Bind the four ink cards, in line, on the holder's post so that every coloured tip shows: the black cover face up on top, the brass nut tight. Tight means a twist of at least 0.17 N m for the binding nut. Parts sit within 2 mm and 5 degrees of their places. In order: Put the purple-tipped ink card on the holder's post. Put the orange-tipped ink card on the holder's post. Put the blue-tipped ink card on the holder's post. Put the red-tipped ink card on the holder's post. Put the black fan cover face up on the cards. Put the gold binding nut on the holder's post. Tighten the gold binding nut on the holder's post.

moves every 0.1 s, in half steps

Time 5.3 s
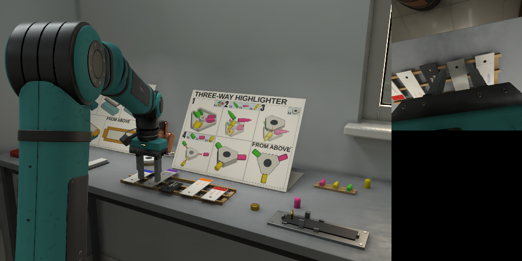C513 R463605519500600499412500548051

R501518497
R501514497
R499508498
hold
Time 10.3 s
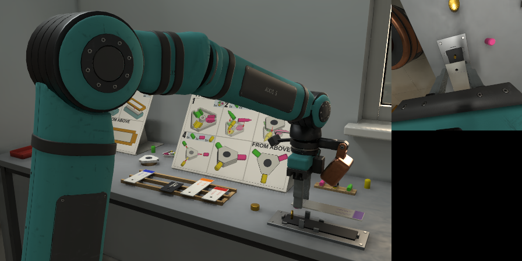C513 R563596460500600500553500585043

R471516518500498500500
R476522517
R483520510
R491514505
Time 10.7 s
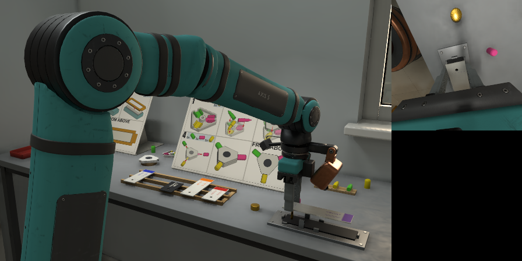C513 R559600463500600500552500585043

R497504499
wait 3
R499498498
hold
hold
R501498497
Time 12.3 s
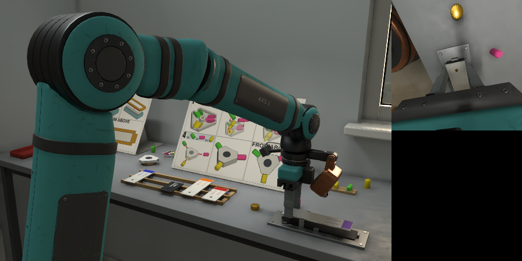C513 R559604463500600500552500585043

R500502500
R498500501
R496500500
R496500498
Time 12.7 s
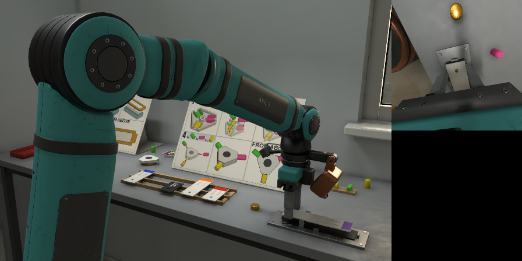C513 R559605463500600500552500585043

hold
R498502497
R499504498
R499508498
R499512498
R499516498
R499498498
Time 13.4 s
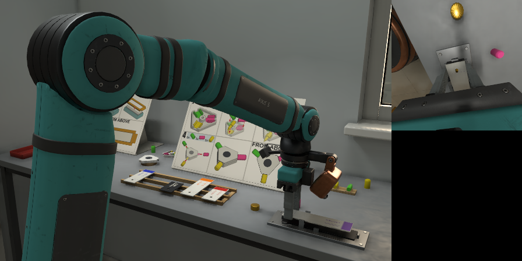C513 R559605463501600500552500585043

hold
hold
R499498498
hold
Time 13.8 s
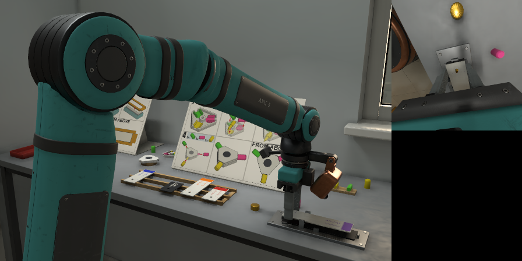C513 R559605462500600500552500585043

hold
R501496497
R501494497
R499492498
R499494498
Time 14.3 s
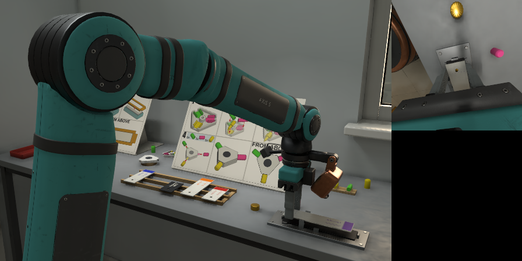C513 R560604462500600500552500585043

R499498498
R501502497
R500502500
R500502500
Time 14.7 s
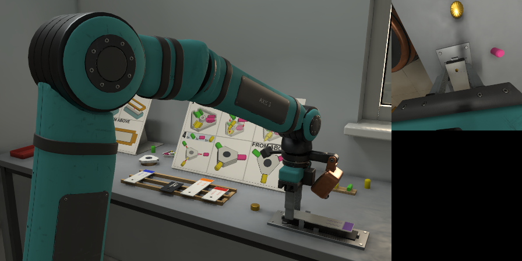C513 R560605462500600500552500585043

R497504499
R497508499
R497512499
R497510499
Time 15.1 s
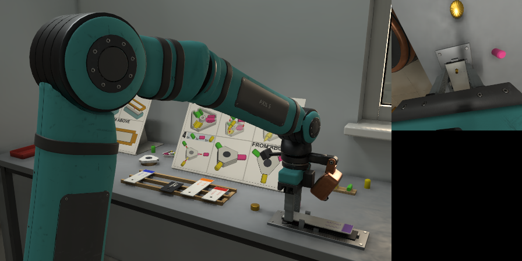C513 R559606462500600500552500585043

R499506498
hold
hold
hold
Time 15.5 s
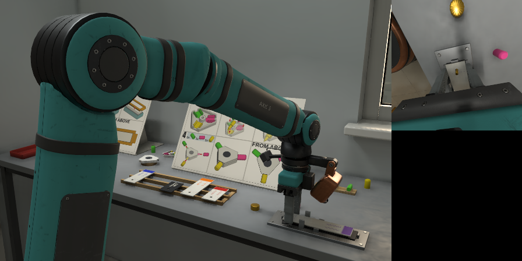C513 R559607462500600500552500585043

R499498498500500500515
hold
hold
hold
R497492499
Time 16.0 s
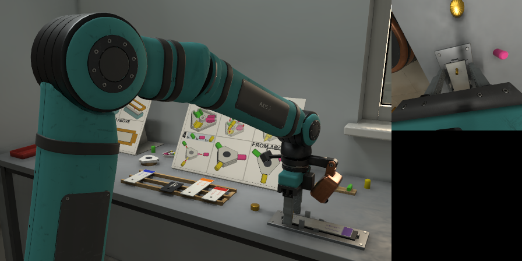C513 R559607462500600500552500585058

R497476499
R496452500500498500500
R490424506500492500500
R470418516500480500500
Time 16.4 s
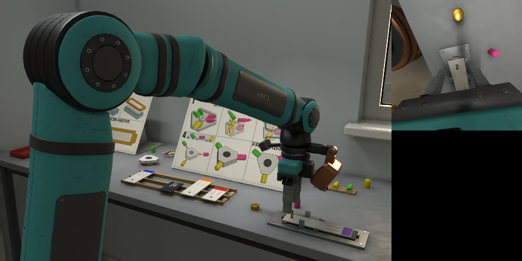C513 R558598463500600500549500587058

R443436533500460500500
R417464549500442500500
R405486558500432500500
R400494560500430500500
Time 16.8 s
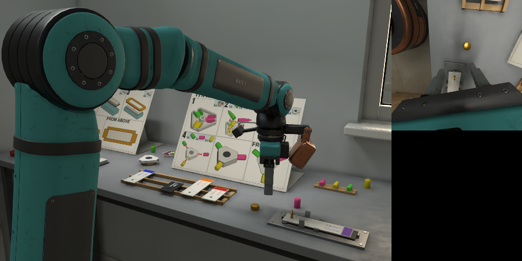C513 R543592472501600499515501599058

R400498559500430502500
R399500561502430502500
R400500559502432502500
R401500559502432500500
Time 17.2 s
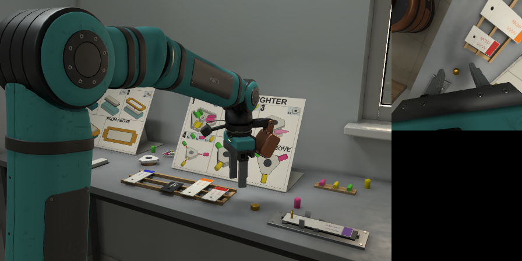C513 R527592482501600500475501597058

R403500558500430500500
R403500558501430503500
R403500558501430503500
R407502556501434503500
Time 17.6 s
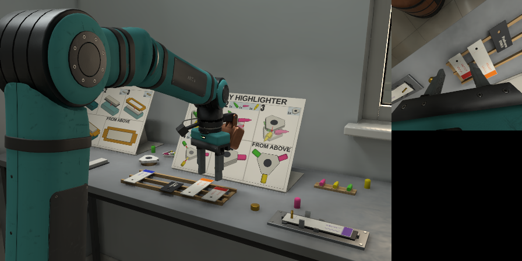C513 R507592495501600500431501572058

R413510552502438501500
R428524543501448501500
R451540528501466502500
R475546513501482502500
